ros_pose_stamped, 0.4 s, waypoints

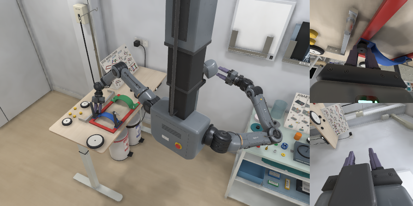R 512 28 1335, 9 99 6, 2 -6 100, 44. L -53 760 936, -45 -23 -86, 46 -89 0, 27. Base. Camera -818 -484 2228, 58 48 -66, 63 -77 -1
right_pose: {position: {x: 0.5124, y: 0.0277, z: 1.3350}, orientation: {x: 0.038, y: 0.683, z: 0.729, w: 0.026}}
right_gripper: {position: 0.0444}
left_pose: {position: {x: -0.0532, y: 0.7603, z: 0.9357}, orientation: {x: 0.938, y: 0.228, z: -0.253, w: 0.060}}
left_gripper: {position: 0.0268}
base: {forward: 0.0000, left: 0.0000, turn_left: 0.000}

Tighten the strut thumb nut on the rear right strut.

right_pose: {position: {x: 0.5123, y: 0.0276, z: 1.3350}, orientation: {x: 0.039, y: 0.683, z: 0.729, w: 0.025}}
left_pose: {position: {x: -0.0533, y: 0.7602, z: 0.9357}, orientation: {x: 0.941, y: 0.219, z: -0.251, w: 0.061}}
left_gripper: {position: 0.0368}
